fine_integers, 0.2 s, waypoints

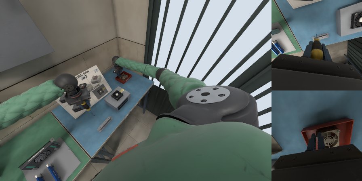R 900 -406 46, 0 0 -100, 28 -96 0, 8. L 557 18 260, 0 -1 -100, -22 -97 1, 29. Base. Head -38 50. Camera 127 -50 772, 50 -40 -77, -62 -79 1
89963,-40640,4597,-31097,-4414,-9,793,55674,1786,25974,31144,-3523,7,2881,0,0,0,-6641,8716

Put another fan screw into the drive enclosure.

90006,-40677,5038,-31098,-4412,-8,515,55682,1796,25993,31143,-3524,8,0,0,-4,-2,-6637,8716
